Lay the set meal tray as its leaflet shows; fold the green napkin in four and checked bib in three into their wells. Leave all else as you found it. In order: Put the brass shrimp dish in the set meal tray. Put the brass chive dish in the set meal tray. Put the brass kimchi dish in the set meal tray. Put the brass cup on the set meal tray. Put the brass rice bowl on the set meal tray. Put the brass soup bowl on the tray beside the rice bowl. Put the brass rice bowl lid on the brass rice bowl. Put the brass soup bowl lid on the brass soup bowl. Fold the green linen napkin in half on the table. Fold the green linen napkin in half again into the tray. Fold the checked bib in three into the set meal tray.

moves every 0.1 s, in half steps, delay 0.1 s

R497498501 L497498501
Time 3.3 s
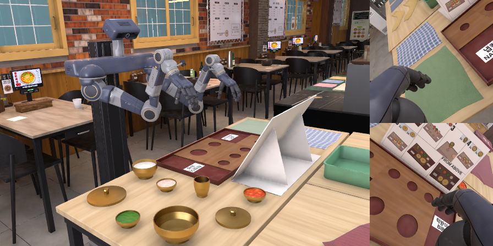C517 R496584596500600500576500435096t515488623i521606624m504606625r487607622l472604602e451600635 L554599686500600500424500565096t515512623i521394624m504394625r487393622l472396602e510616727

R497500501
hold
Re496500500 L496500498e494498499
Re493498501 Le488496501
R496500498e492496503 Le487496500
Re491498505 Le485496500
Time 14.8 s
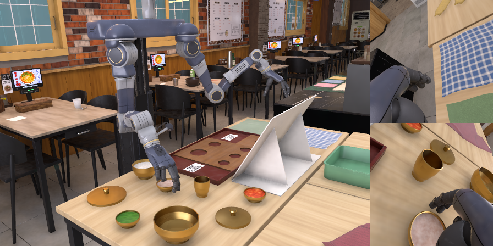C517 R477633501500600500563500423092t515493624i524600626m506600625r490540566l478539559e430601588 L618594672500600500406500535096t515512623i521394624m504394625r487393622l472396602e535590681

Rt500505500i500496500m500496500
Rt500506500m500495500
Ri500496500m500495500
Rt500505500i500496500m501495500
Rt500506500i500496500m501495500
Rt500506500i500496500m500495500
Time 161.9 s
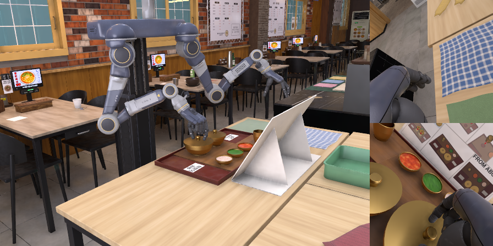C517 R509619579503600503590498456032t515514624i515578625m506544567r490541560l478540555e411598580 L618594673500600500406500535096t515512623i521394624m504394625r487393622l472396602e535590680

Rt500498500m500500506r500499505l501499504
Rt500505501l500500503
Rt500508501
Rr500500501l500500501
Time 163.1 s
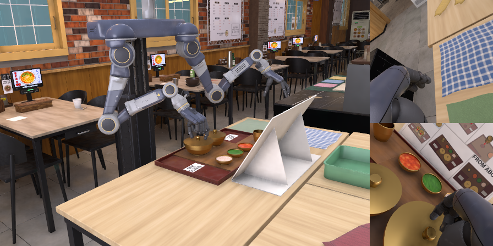C517 R509616579503600503590498456031t515516624i515579625m506544574r490540566l478539559e413599580 L618594672500600500406500535096t515512623i521394624m504394625r487393622l472396602e535590681

R505460494499504502500
R515460487499512502500
R523464480497516503500
R523470478496516505500
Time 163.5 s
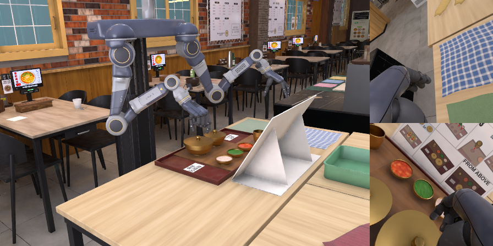C517 R512608576502600502586499450032t515515624i515579625m506544574r490540566l478539559e423601582 L618594673500600500406500535096t515512623i521394624m504394625r487393622l472396602e535590681

R520474481498516504500
R514482484499512502500
R509486489497508501500
R503492493
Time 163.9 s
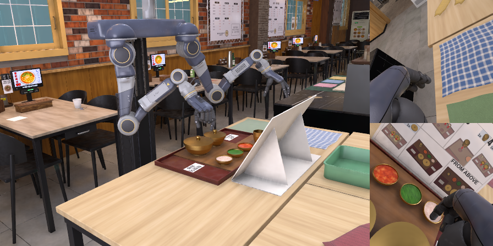C517 R516604573500600500581500442032t515515624i515579625m506544574r490540566l478539559e433601584 L618594672500600500406500535096t515512623i521394624m504394625r487393622l472396602e535590680

R501498498500502500500
R498500499
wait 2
Rt500497501i501504501m500500505r500500501
Rt500489501i502513501m499503521r500497512l501499504
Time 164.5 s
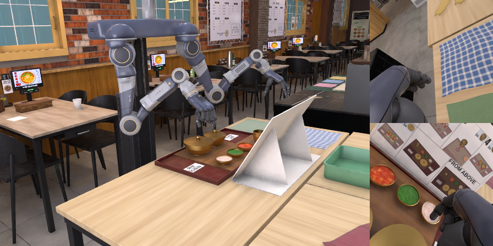C517 R516604573500600500581500441032t515515624i515579625m506544574r490540566l478539559e434601584 L618594672500600500406500535096t515512623i521394624m504394625r487393622l472396602e535590680

Rt500480500i504520500m498525542r498512541l501501526
Rt500477498i505519499m498548544r496544554l497524546
Ri504512498m499558529r496562542l492558540
Ri503507498m500535511r499551517l492562518
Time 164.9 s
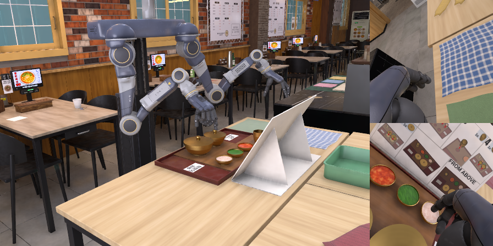C517 R516604573500600500581500441081t515493624i519601626m504575621r488563616l478547597e434601584 L618594673500600500406500535096t515512623i521394624m504394625r487393622l472396602e535590680

Ri501503499m500519500r501527501l496538500
Rm500507500r501513498l500514495
Rm500506499l500507496
hold
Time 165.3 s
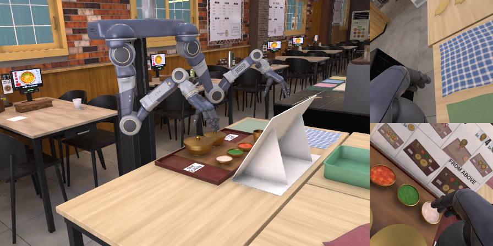C517 R516604573500600500581500441096t515488623i521604625m504605626r488604622l472600605e434601584 L618594673500600500406500535096t515512623i521394624m504394625r487393622l472396602e535590680

L496498498
B500501500
L495498496 B500502500
Rl501499500 L494498495 B499503500
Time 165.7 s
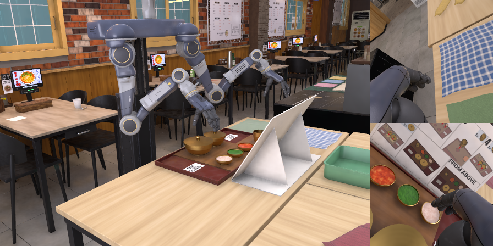C517 R516604573500600500581500441096t515488623i521605625m504607625r487607622l471605602e434601584 L618594672500600500406500535096t515512623i521394624m504394625r487393622l472396602e535590681

L494498495 B499503500
Rl501500500 L494498495 B500504500
Rl500501500 L493498492 B500505500
L492500490 B499505500
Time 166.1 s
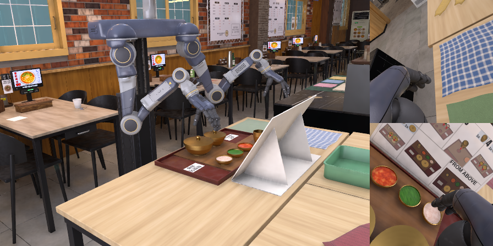C517 R517604574500600500581500441096t515488623i521605625m504607625r487607622l472604602e435601585 L618594672500600500406500535096t515512623i521394624m504394625r487393622l472396602e536591682

L491500491 B499505500
L489496491 B499506500
R496498500 L490496489 B499507500
L491498487 B499508500
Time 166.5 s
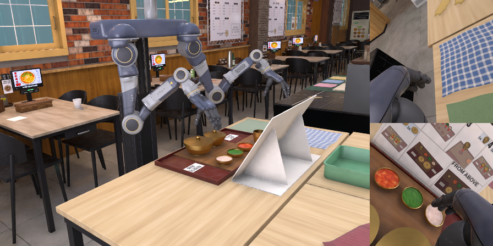C517 R519604576500600500581500441096t515488623i521605625m504607625r487607622l472605602e437601588 L618594672500600500406500535096t515512623i521394624m504394625r487393622l472396602e536592683

L489500486 B499508500
L487500485 B499509500
L486498483 B498509500
L486496483 B498510500
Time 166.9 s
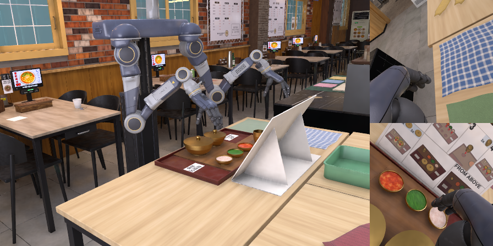C517 R521604579500600500581500441096t515488623i521605625m504607625r487607622l472605602e439601591 L618594672500600500406500535096t515512623i521394624m504394625r487393622l472396602e537593685

L486498483 B498510500
L486498483 B499511500
L487498481 B499512500
L485498480 B498512500
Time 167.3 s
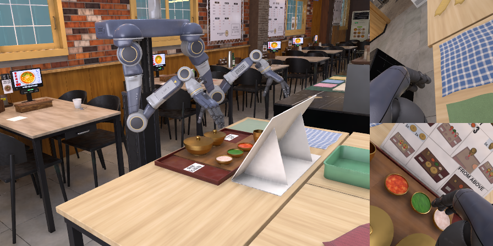C517 R523603583500600500581500441096t515488623i521605625m504607625r487607622l472605602e442601595 L618594673500600500406500535096t515512623i521394624m504394625r487393622l472396602e538594687

L485500480 B498512500
L483498479 B498513500
L482496476 B498513500
L482498476 B498514500
